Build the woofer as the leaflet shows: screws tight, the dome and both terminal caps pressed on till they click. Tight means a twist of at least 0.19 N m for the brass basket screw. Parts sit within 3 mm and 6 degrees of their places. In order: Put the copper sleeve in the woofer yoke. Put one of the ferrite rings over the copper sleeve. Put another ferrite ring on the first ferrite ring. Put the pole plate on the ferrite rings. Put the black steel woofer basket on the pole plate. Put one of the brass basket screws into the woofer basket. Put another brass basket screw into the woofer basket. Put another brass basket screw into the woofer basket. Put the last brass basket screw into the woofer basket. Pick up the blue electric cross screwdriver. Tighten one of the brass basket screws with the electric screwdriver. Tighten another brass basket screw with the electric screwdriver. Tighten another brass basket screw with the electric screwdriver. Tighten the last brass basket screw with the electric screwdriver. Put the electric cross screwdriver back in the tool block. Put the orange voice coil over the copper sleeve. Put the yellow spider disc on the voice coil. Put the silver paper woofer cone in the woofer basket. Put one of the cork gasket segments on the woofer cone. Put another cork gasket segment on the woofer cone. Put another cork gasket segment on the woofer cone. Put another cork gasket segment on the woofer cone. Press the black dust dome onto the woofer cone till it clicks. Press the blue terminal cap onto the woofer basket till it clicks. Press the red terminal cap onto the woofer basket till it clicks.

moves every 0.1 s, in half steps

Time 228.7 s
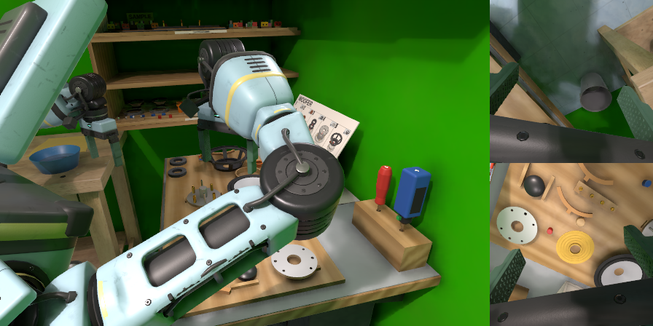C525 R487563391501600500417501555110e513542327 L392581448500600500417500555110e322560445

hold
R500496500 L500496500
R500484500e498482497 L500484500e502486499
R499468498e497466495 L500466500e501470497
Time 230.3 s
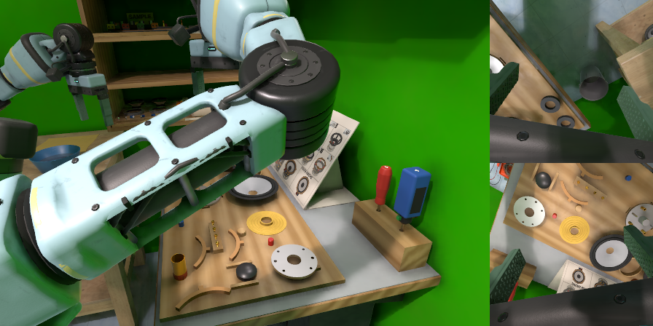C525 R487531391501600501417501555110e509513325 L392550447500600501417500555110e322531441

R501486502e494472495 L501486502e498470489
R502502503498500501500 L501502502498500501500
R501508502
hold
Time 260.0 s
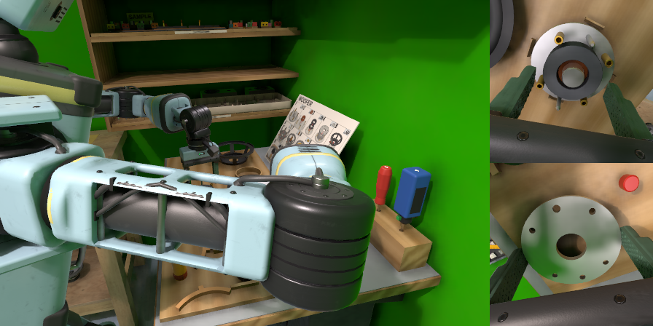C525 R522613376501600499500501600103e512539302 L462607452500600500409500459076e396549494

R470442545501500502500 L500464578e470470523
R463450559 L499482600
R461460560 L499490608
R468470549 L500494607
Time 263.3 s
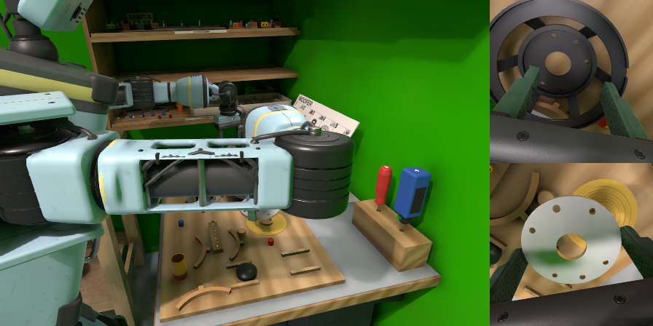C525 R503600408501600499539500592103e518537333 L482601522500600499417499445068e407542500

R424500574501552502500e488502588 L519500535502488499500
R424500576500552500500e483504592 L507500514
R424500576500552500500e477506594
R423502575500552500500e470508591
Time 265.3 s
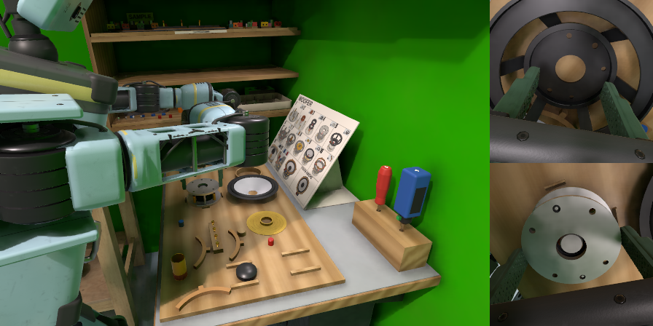C525 R461609451500600499599500513103e496545383 L483611525500600500420500440068e411546497

R500510500 L500544500
L500522500502500499517
L500508500
hold
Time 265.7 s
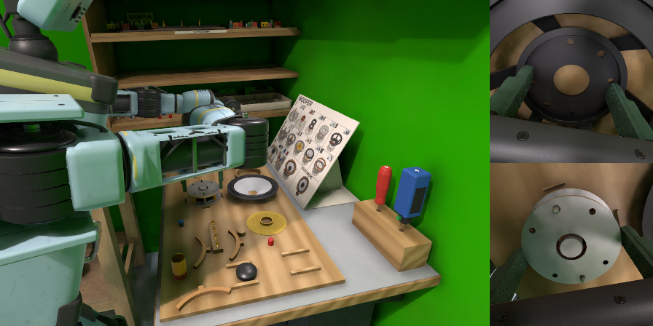C525 R461611451500600499599500513103e496545383 L483617525500600500420500440082e412549495

hold
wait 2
R500500500498500501514
hold
R500500500500500500500
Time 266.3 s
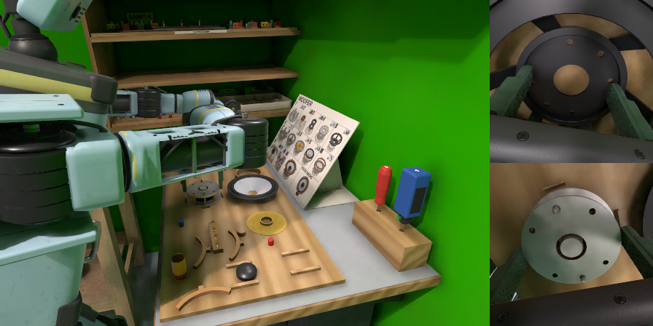C525 R461611451500600499599501513103e496545383 L483617525500600500420500440082e412550495

hold
hold
hold
R499484498 L498488497
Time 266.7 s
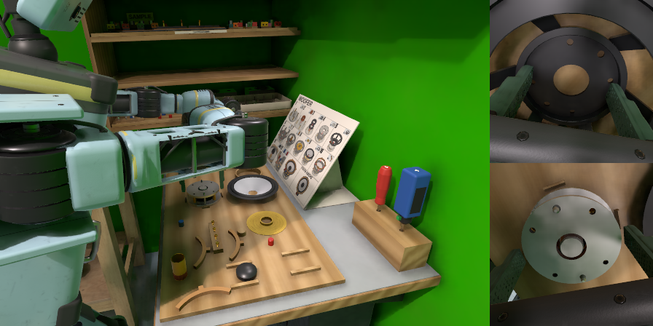C525 R461611451500600499599500513110e496545383 L483617525500600500420500440082e412550495

R499456496 L497460488
R503446476 L492446467500500500500
R508460444 L483460439500498500500
R508480419 L475478418498496501500
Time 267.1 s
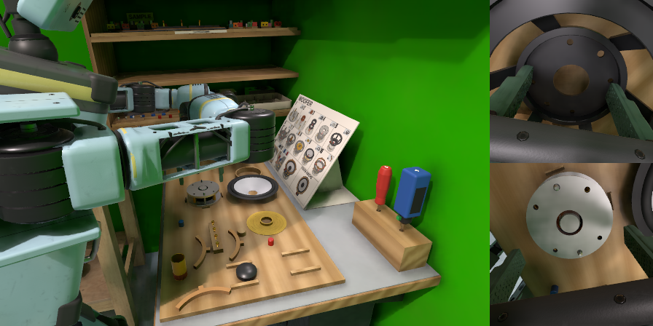C525 R462602445500600499599500513110e500541379 L481609518500600501420501440082e405546501

R510488406500500500500 L473484404498496501500
R510492398 L472486396498496501500
R511494396 L471486394498496501500
R512494394 L469486395498496501500
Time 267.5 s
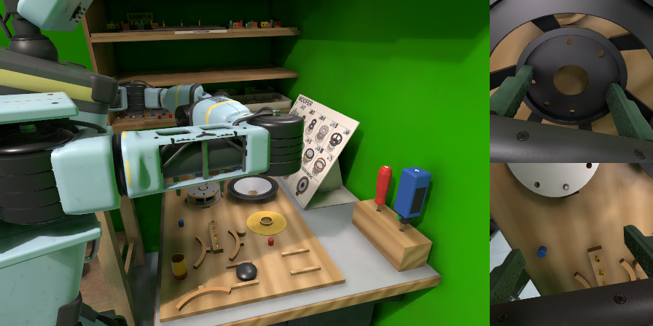C525 R464600424500600500599500513110e510539362 L475606496500600501422501437082e398546505

R511494393500500500500 L469486395498496501500
R510494398e528490413 L471486394498496501500
R508496417e519488429 L471486394498496501500
R505498441 L471488394498496501500
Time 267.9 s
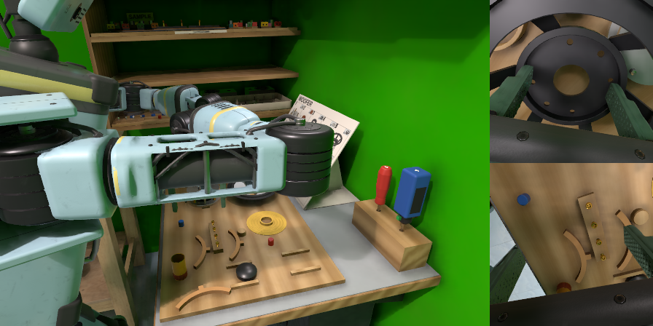C525 R466598403500600500599500513110e516538344 L469603474500600501424500435082e397547505

R501498470 L472488396498496501500e521496488
R500500490 L472492403498496501500
L478502425
L486514451498498501500
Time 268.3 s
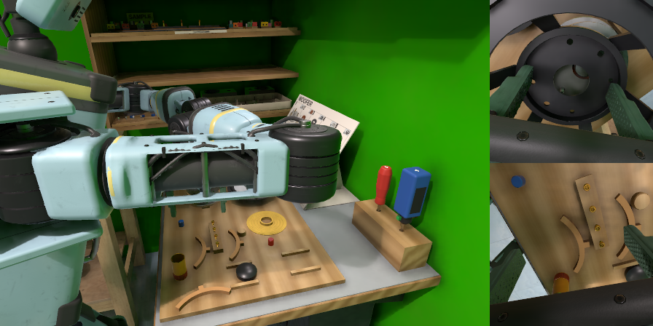C525 R467598399500600500599500513110e517537340 L463602454500600501426500433082e402547503

L494508477
hold
hold
hold
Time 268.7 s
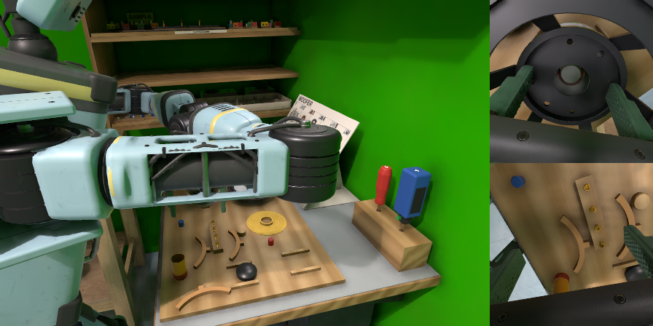C525 R467598399500600500599500513110e517537340 L462604451500600500426500432082e403548502

L502500499502500499500
L502502499503498501500
L502510499
L500516500
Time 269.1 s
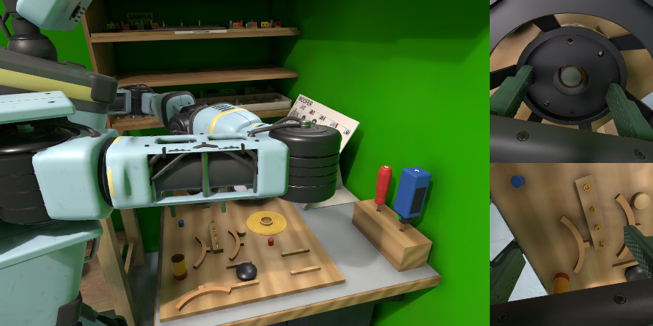C525 R467598399500600500599500513110e517537340 L463605451500600501427501432082e403549501

L500514500
L500508500
L500504500
hold
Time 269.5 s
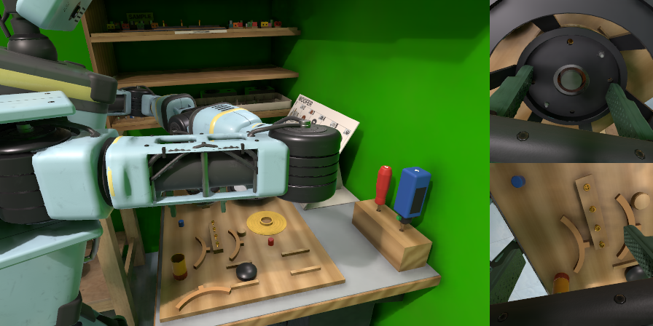C525 R467598399500600500599500513110e517537340 L463607451500600502427501432082e403550501

hold
L500500500500500500490
hold
hold
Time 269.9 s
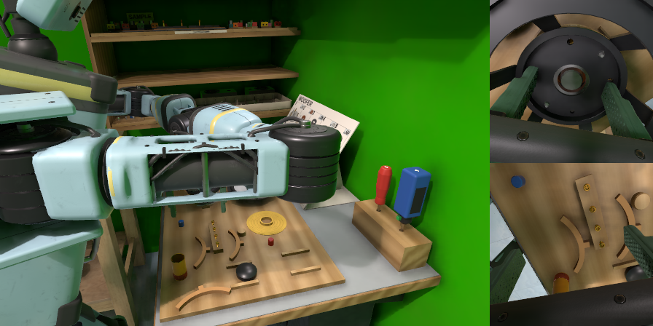C525 R467598399500600500599500513110e517537340 L463607451500600502427501432072e403550501

hold
L500484500
L500452500
R504506509500494500460 L497430514
R507516524500486500460 L490426536
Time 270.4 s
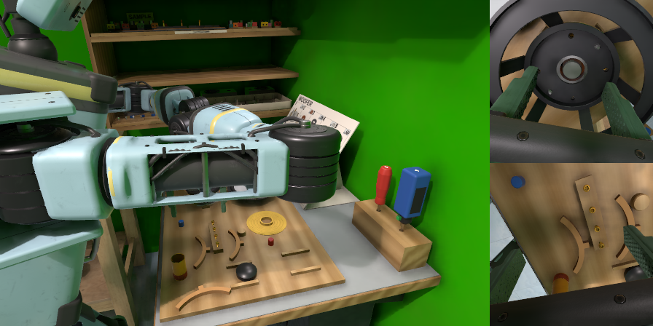C525 R467598400500600500599500515103e517537341 L462598452500600502427501432072e403545502

R511528541500478500460 L484444565
R516536555500472500460 L476474589
R515536553500472500460 L472496604
R511528541502478499460 L471502607
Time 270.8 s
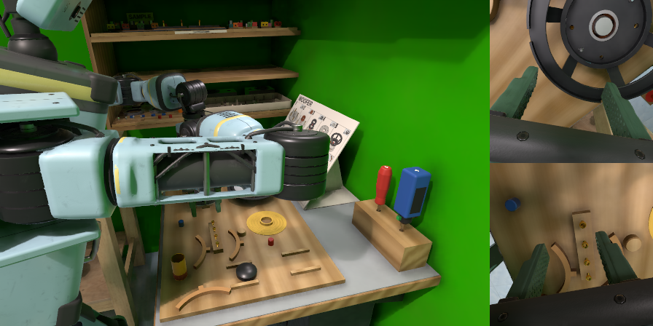C525 R470606410500600499594501533046e515541348 L458591470500600501427501432072e390541509

R507516524502486499472 L472502604
R504508509 L472502604500500500500e435490518
L473502606e440490515
R500500500 L473504606500500500500e446494510
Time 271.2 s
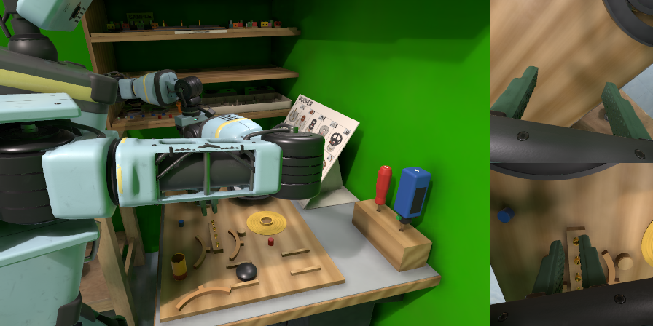C525 R471608413500600500592500539018e514543350 L451591493500600501427500432072e376540513

L477508591
L483516567
L489518537
L496510515
